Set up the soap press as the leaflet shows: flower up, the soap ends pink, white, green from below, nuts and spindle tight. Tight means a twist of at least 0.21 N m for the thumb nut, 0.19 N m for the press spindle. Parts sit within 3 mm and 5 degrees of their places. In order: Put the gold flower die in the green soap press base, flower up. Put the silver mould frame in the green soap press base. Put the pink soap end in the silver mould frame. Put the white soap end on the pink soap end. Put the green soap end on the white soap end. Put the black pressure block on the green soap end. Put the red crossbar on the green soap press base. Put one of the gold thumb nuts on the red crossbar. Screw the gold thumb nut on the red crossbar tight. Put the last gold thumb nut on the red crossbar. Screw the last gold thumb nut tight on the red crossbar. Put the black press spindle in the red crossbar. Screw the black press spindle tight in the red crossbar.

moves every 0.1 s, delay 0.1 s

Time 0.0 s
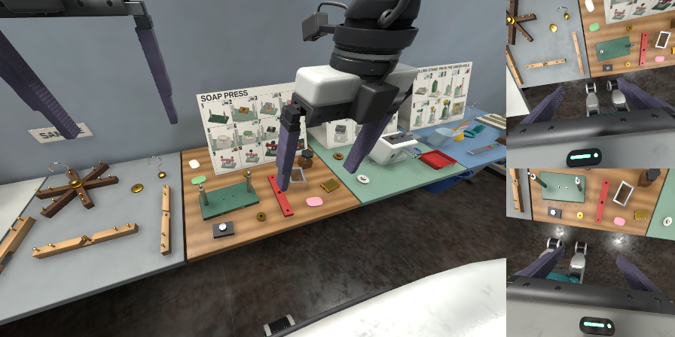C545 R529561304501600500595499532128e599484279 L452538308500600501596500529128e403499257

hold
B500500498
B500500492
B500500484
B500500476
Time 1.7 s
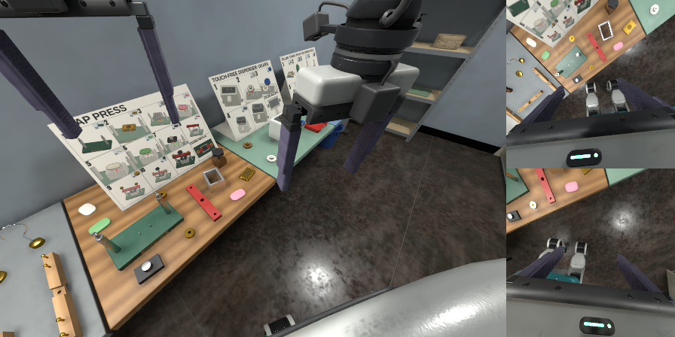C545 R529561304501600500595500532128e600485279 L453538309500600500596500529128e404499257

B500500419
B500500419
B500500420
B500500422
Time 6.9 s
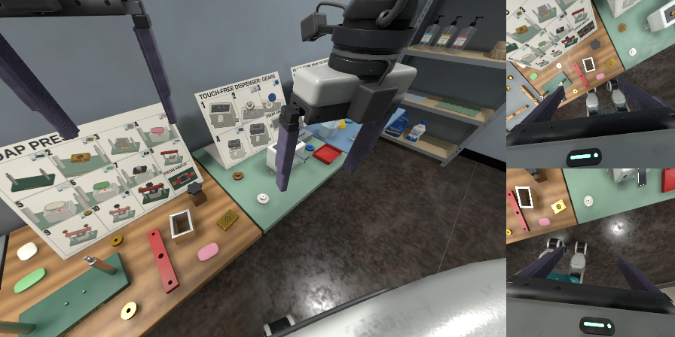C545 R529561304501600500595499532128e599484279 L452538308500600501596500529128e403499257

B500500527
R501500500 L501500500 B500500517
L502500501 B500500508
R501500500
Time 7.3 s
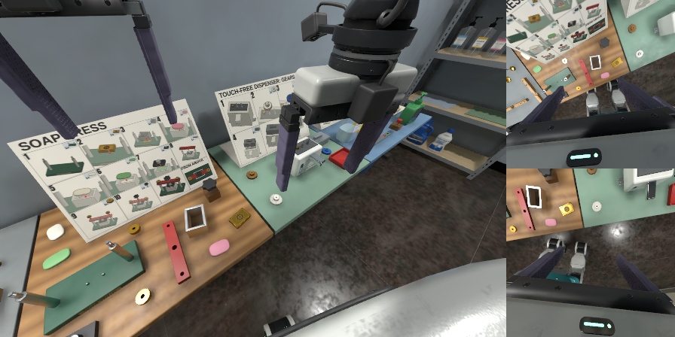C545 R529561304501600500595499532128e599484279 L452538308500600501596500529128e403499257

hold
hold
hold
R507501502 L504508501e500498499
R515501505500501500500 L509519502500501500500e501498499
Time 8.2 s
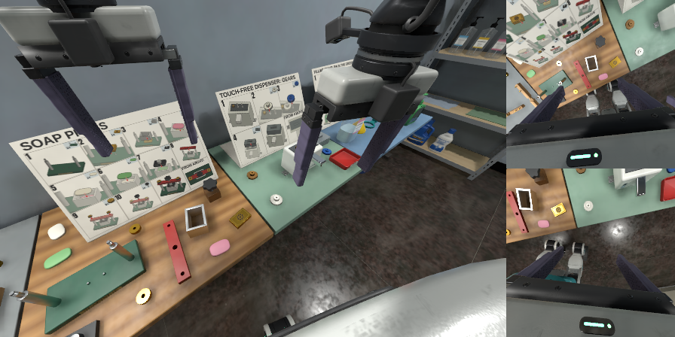C545 R541563309500600500597500523128e611493276 L460553311500600501598500519128e405503262

R537504513500514499500 L523546507500522500460
R532503513501510499500 L524546506500523499460
R525502510501505499500 L525545506500524499468e512521516
R518501507500502499500 L525544507501525500500e515520516
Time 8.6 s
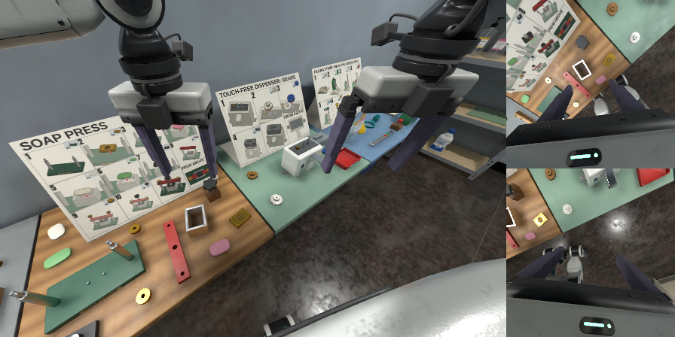C545 R556564314500600500600500505128e620502273 L471574313500600500599500485088e410513270

R509500503 L524544508501525500500e516523516
R503500501 L523546509500524500500e517525515
R500500500 L522546508500522499500e518526514
L521545505501519499500e517525512
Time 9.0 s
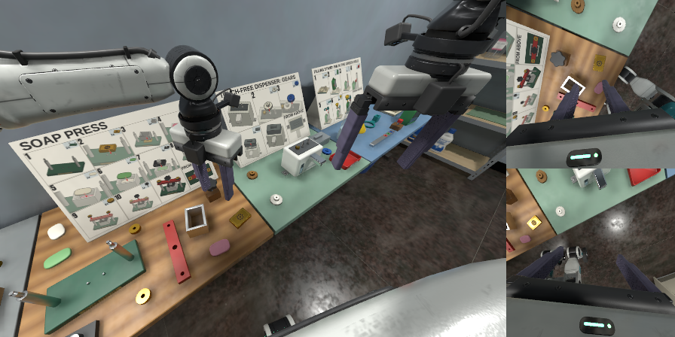C545 R560564315501600500600499504128e621504273 L481594316500600500586500449056e418524277

L520544504501516500500e518523510
R500500500 L519541504501513500500
L512532504
L505522502
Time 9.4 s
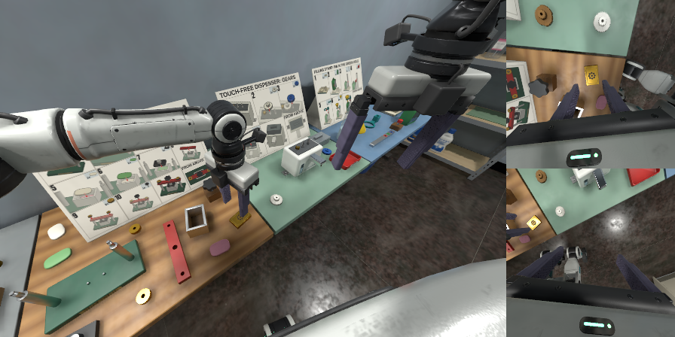C545 R560564315501600500600499504128e621503273 L489613318500600500573500431056e425534281

L501511500
hold
L500500500500501500500
hold
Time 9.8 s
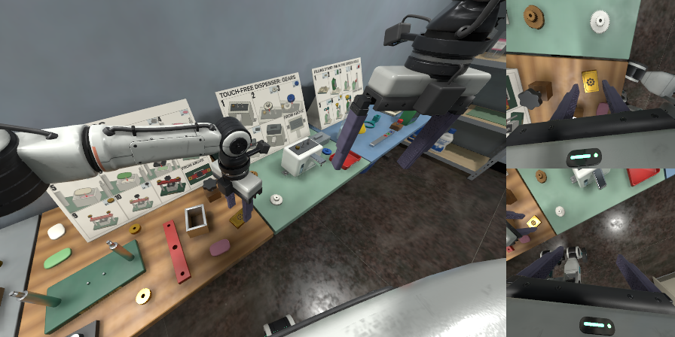C545 R560564315501600500600499504128e621504273 L490617318500600500573500431056e426536281

hold
L500506500
L501513500
L500516501
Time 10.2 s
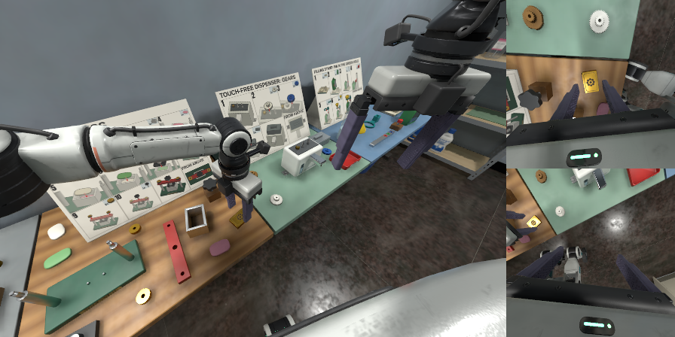C545 R560564315501600500600499504128e621504273 L490619318500600500572500431056e426538281

L499515501
L500513500
L501511500
L500507500
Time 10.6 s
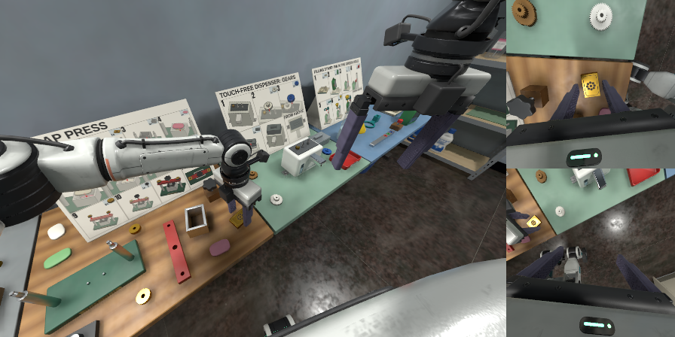C545 R560564315501600500600499504128e621503273 L490625318500600500572500431056e427541281

hold
L500500500
L501500500500500500460
L501500500500500500460
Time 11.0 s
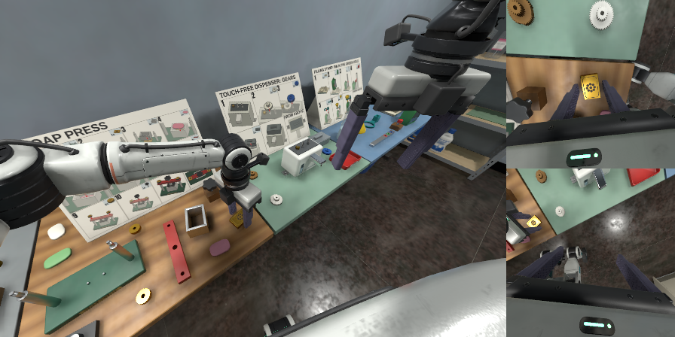C545 R560564315501600500600499504128e621504273 L490627318500600500572500431056e427542281

L500500500500500500460
L500499500500500500460
L500499500500500500490
L500500500500500500490
L500500500500500500490
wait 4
L499491499
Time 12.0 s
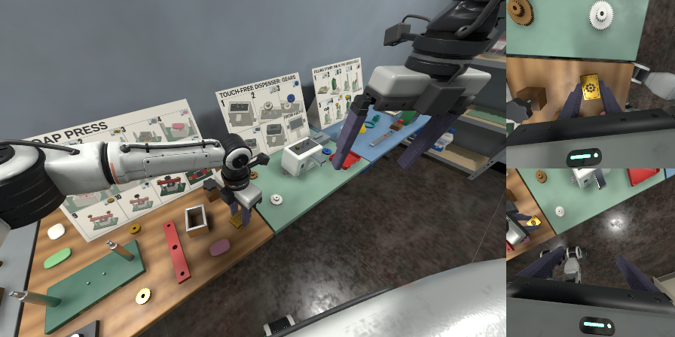C545 R560564315501600500600499504128e621504273 L490627318500600500572500431040e427542281

L498483496e494487498
L491482487e483484495
L483485476500501500500e474486492
L476489466e466487488
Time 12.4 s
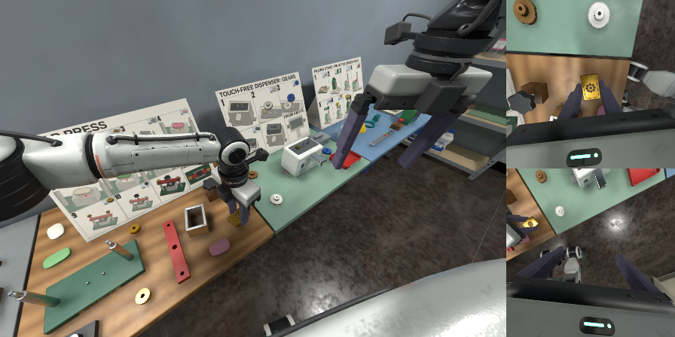C545 R560564315501600500600499504128e621504273 L487621314500600501572500431040e420536279

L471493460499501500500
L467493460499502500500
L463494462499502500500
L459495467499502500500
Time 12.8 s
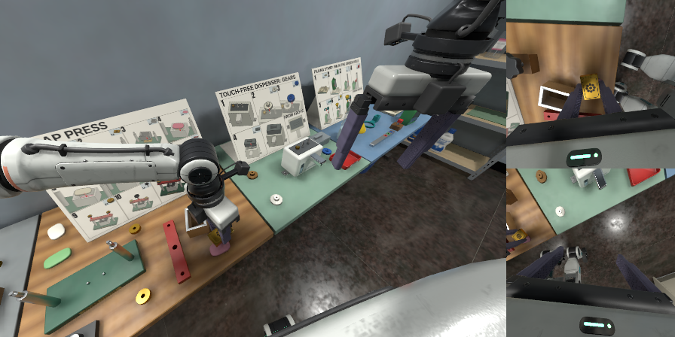C545 R560564315501600500600499504128e621504273 L474617297501600501570500429040e402532270

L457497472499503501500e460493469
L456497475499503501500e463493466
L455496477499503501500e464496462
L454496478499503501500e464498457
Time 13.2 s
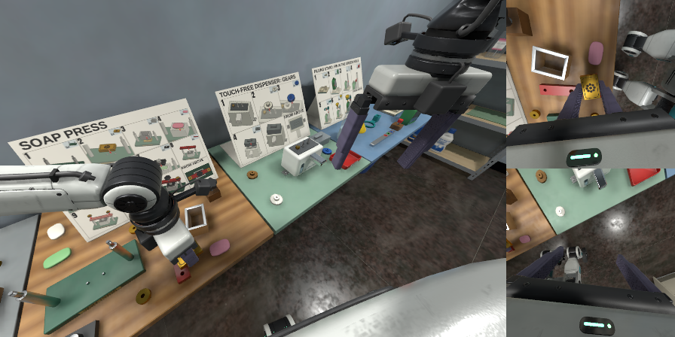C545 R560564315501600500600499504128e621503273 L456615285501600501567500426030e385530254

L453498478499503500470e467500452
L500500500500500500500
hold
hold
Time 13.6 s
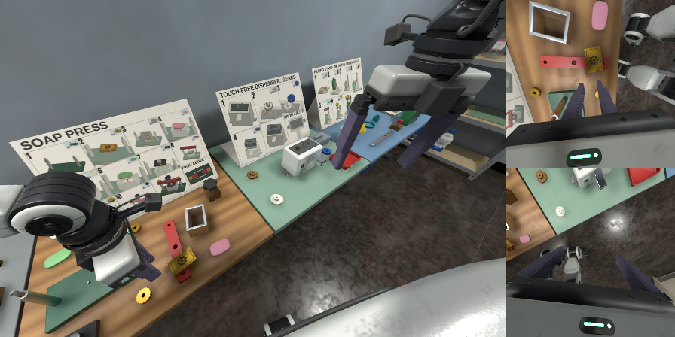C545 R560564316501600500600499504128e621503273 L448615281502600502566500424018e381530249

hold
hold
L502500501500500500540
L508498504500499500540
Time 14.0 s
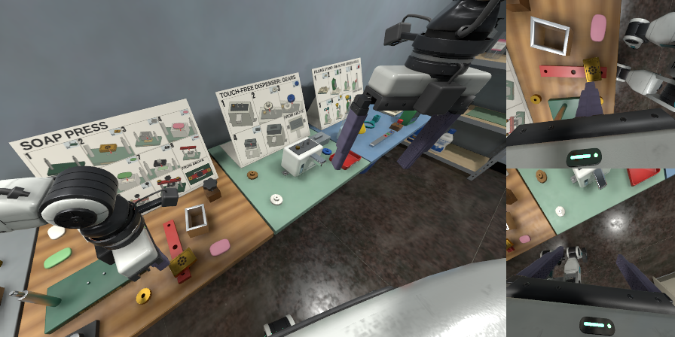C545 R560564315501600500600499504128e621503273 L448615281501600501566500425000e381530250

L514496507499498500540
L516499508499498500540
L515503507500499501540
L509503504500500500522
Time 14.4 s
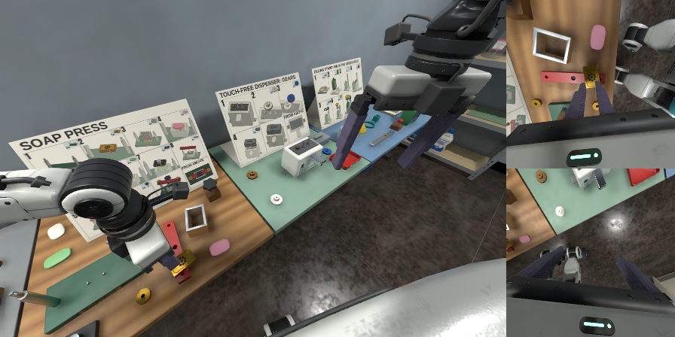C545 R560564315501600500600499504128e621503273 L454614284501600500568500426045e387530256

L503501502500500500500
hold
hold
L501506500
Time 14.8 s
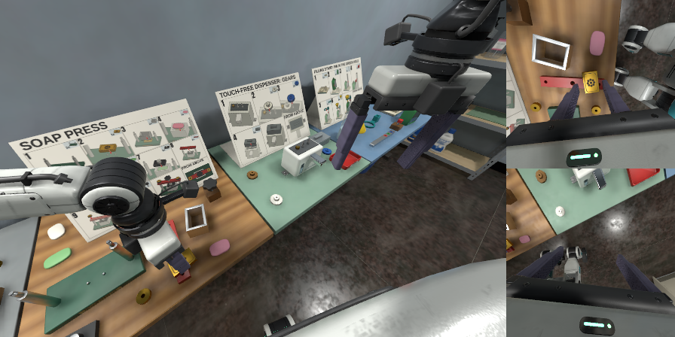C545 R560564315501600500600499504128e621503273 L455615285500600500568500427056e387530257

L501511499
L501513499
L501513500
L501512500
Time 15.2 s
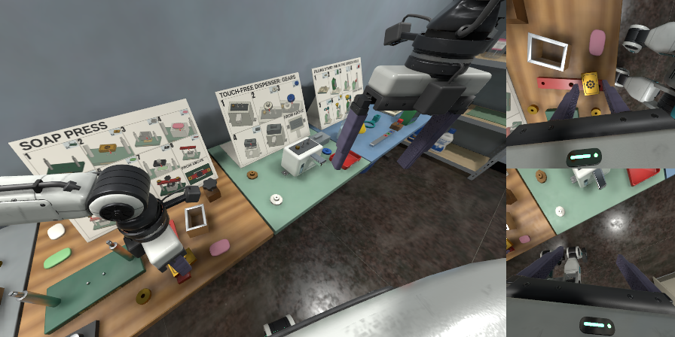C545 R560564315501600500600499504128e621503273 L456619285500600500568500427056e388533258

L500511500
L500507500
L500502500
hold
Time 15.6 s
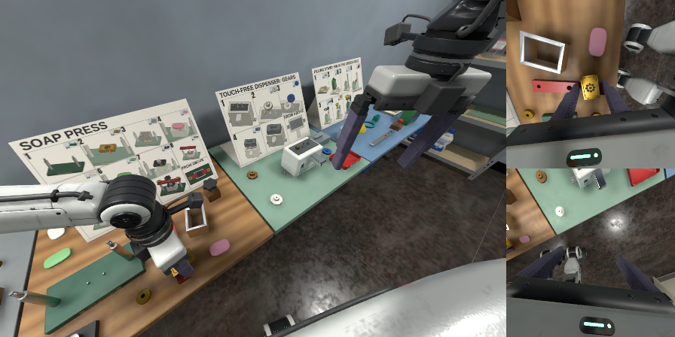C545 R560564315501600500600499504128e621503273 L456623284500600500568500427056e388535259

L500500501500500499460
L500500501500500499460
L500500500500500500460
hold
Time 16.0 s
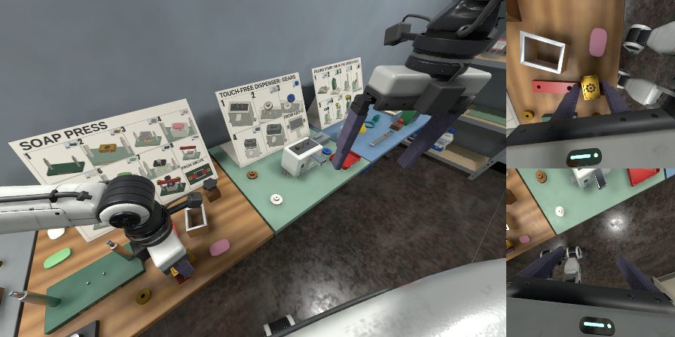C545 R560564315501600500600499504128e621503273 L456623285501600500568500427055e388535258

L500500500500500500460
L500500500500500500490
L500500500500500500490
L500500500500500500490
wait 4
L500490500
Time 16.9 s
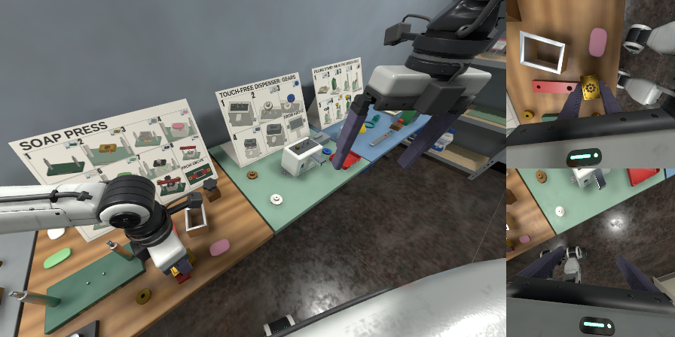C545 R560564315501600500600499504128e621503273 L456623285501600500568500426040e388535258

L498481500e498486496
L490480496
L479484491
L466489485500502500500
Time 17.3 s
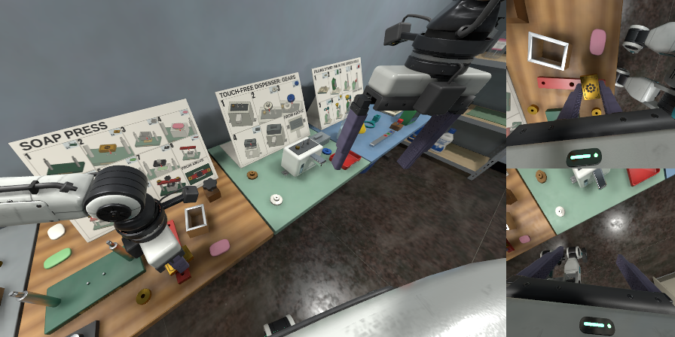C545 R560564315501600500600499504128e621504273 L453617283501600500568500426040e384530253

L456494480500503500500
L452497479500503500500
L450498481499503501500
L449498488499503501500e482503448
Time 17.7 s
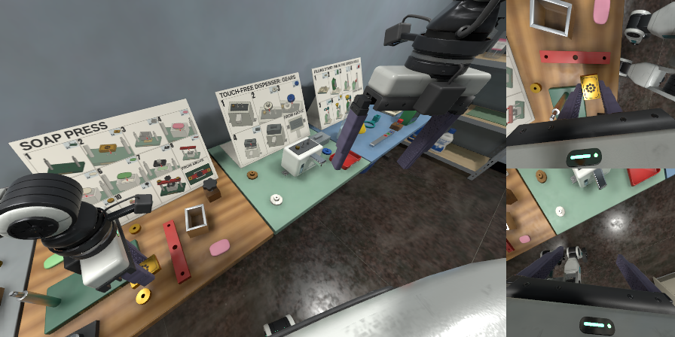C545 R560564315501600500600499504128e621504273 L433614275502600501565499424040e371532229

L449499496500503501500e489503456
L452501503500502501500
L458504507
L472510507500501501500
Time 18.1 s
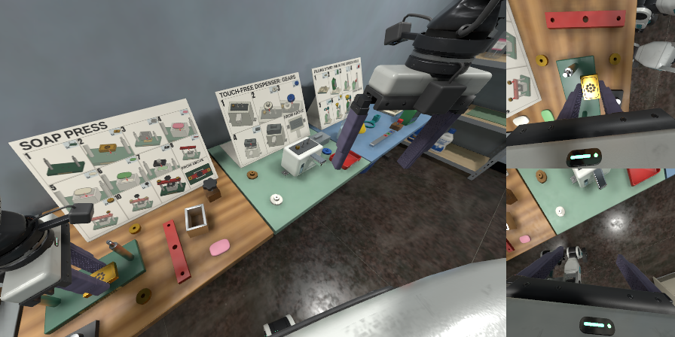C545 R560564315501600500600499504128e621504273 L412614273501600500562499421040e368534214

L486513504
L495509502
L499504501
hold
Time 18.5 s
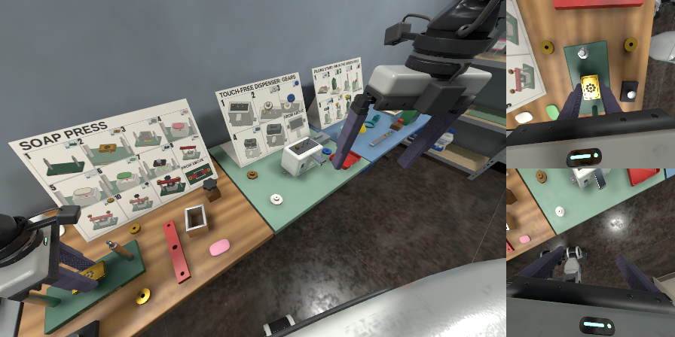C545 R560564315501600500600499504128e621503273 L406619275501600500561500421040e368536213

hold
hold
L501500500
L502501500
L503503500
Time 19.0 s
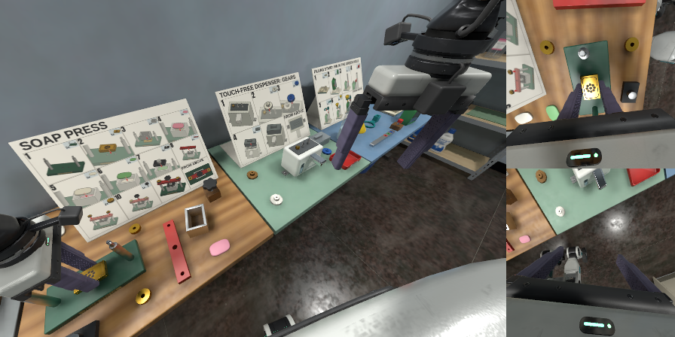C545 R560564315501600500600499504128e621503273 L406620275501600500561500421040e368536213

L502504500
L501504500
L500503500
L500503500
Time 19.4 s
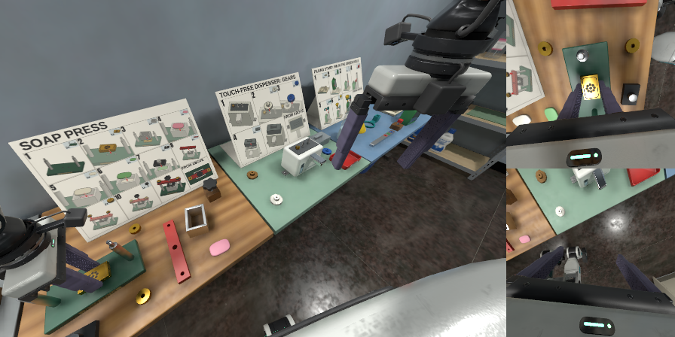C545 R560564315501600500600499504128e621503273 L407621275501600500561500421040e368536214

L500505500
L500506500
L500500500
hold
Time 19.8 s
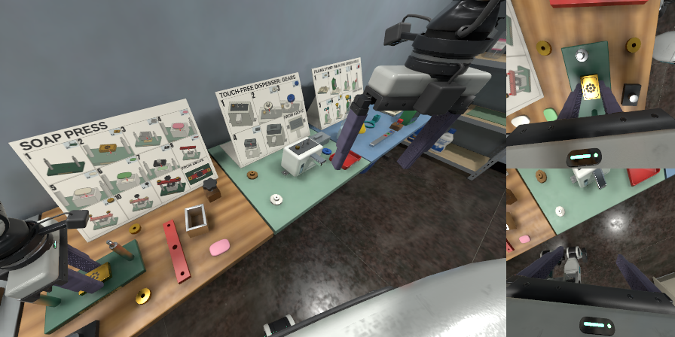C545 R560564315501600500600499504128e621503273 L407622275501600500561500421040e368536214

hold
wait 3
L501499500500500500515
hold
hold
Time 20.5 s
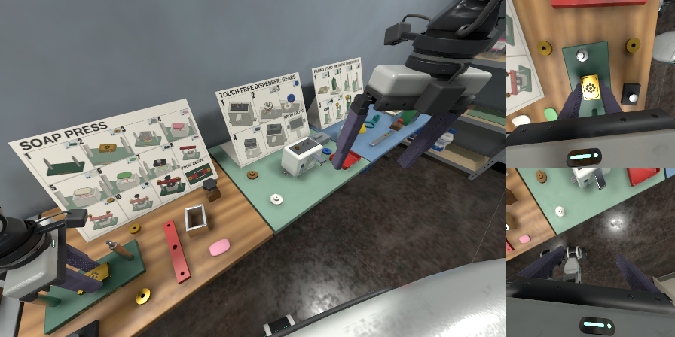C545 R560564315501600500600499504128e621503273 L407622275500600500561500421043e368536214

L501499500
hold
hold
L500491500
L501482499
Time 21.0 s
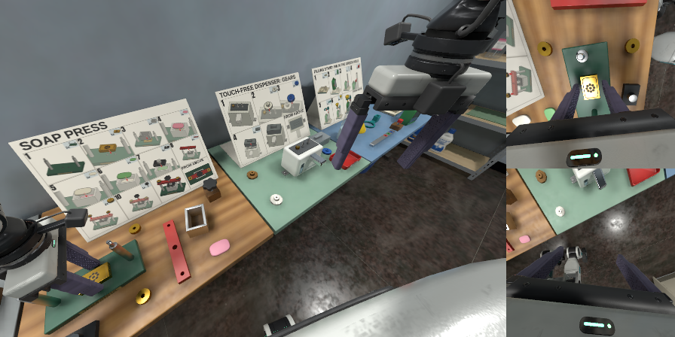C545 R560564315501600500600499504128e621503273 L407621275501600500561500421055e368536214

L510481497500497499500
L521483495500493499518
L535487491499487500500
L546492490499480500500
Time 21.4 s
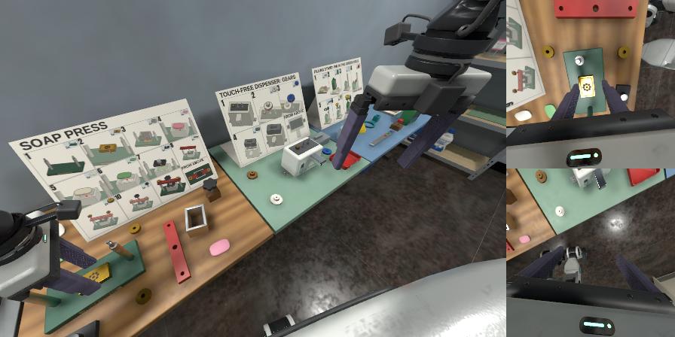C545 R560564315501600500600499504128e621503273 L414613274501600501567500426055e368534216

L551494497500474500500e509488538
L551494507500470500500
L544495521500468500500
L536496534500468499500
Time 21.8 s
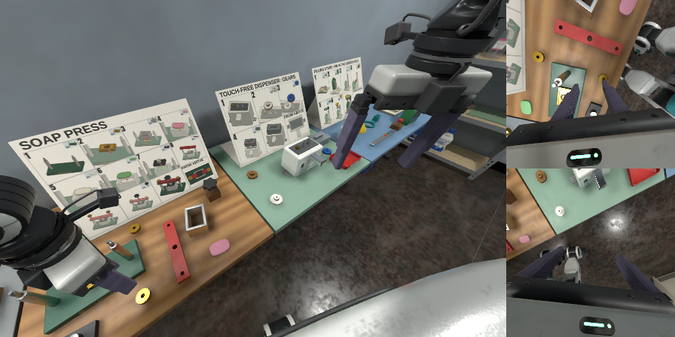C545 R560564315501600500600499504128e621503273 L436609275500600501591501458055e375528237

L530497542500470498500
L527498546500473499500
L525499548500475499500e531495538
L524499547501477499500e532496534
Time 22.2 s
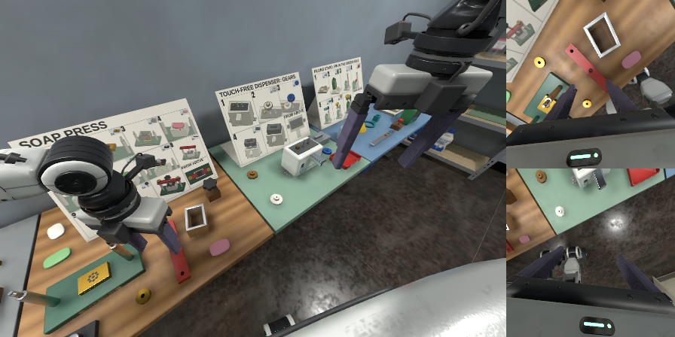C545 R560564315501600500600499504128e621503273 L449608294500600500600500501073e387527256

L522500544501480500500
L519504538501484500500
L512508527501491500500
L505511515
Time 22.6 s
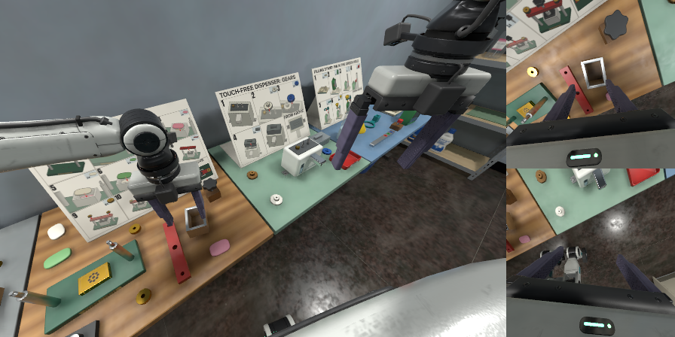C545 R560564315501600500600499504128e621503273 L458610313500600500596500529073e399529268

L501508506
hold
L500501500501500500500
hold
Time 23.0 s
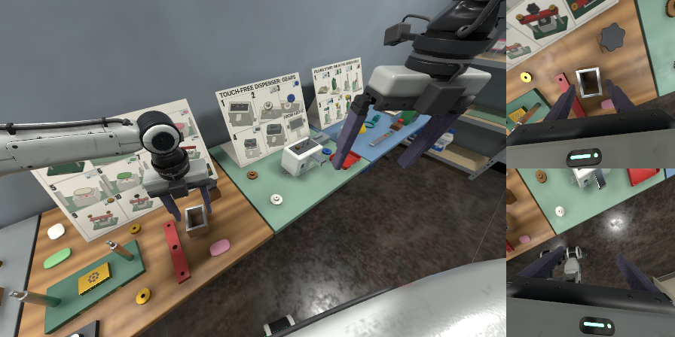C545 R560564315501600500600499504128e621503273 L459612315500600500596500530073e400530269

L499500500
hold
hold
L500506501500499500500
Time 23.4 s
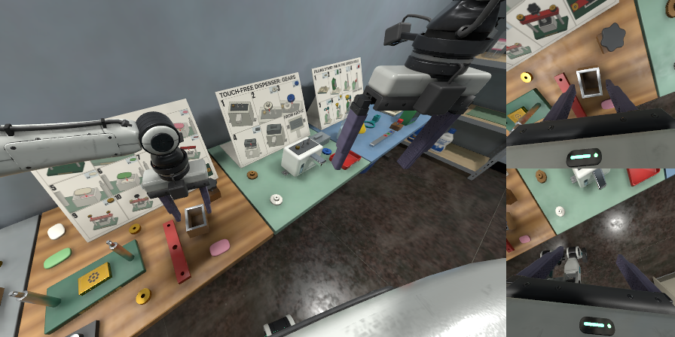C545 R560564315501600500600499504128e621503273 L459612315500600501595500530073e400530268

L499512501500498500500
L498515501
L498515501500499500500
L499514500
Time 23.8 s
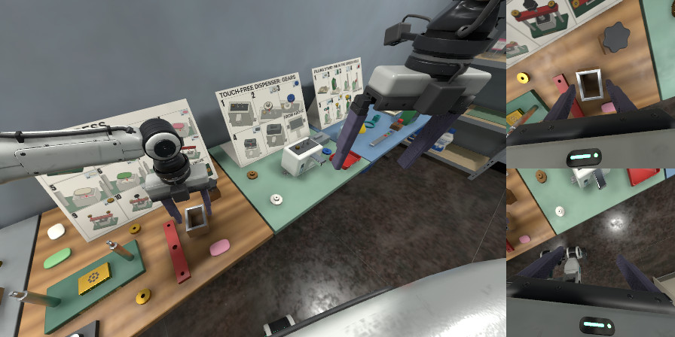C545 R560564315501600500600499504128e621503273 L458618315500600501595500532073e400533269

L499511501
L499507501
L500503500
hold
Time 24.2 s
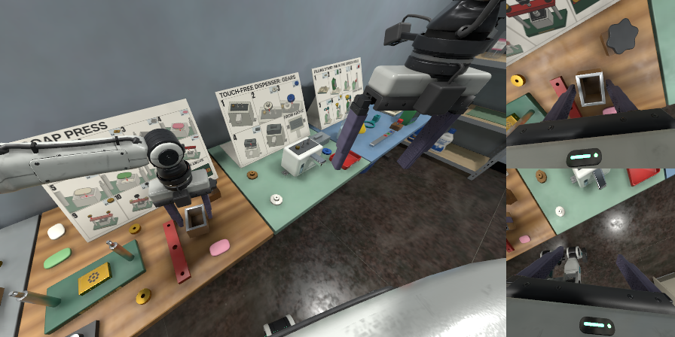C545 R560564315501600500600499504128e621503273 L458622316500600501595500532073e400535269

L500500500500500500460
L500500500500500500460
L500500500500500500460
L500500500500500500460
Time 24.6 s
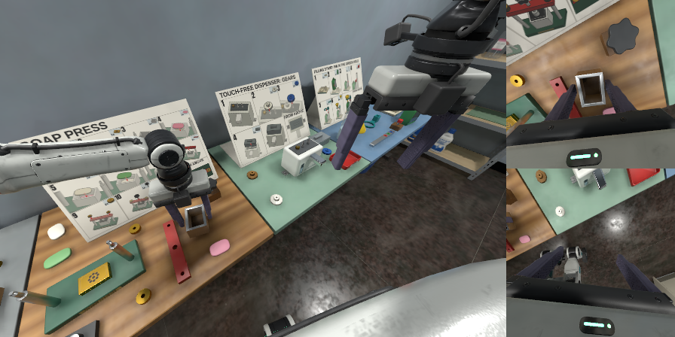C545 R560564315501600500600499504128e621503273 L458622316500600501595500532056e400535269

L500500500500500500490
L500500500500500500490
L500500500500500500490
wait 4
L500491499
L498483496e496488496
L493481487500504500500
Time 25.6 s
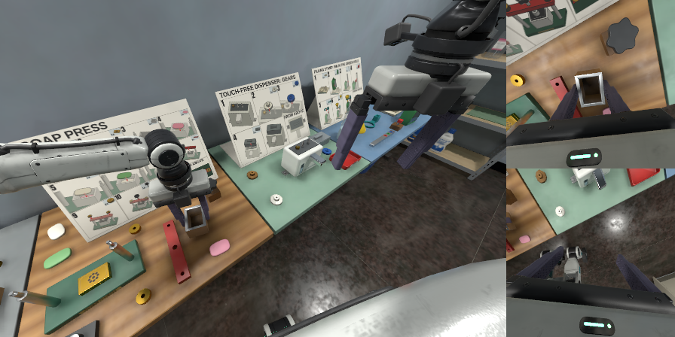C545 R560564315501600500600499504128e621503273 L458619315500600501595500532056e399533268

L487485476500508500500
L480488466500514499500
L475491460500519500500
L474493456499523500500
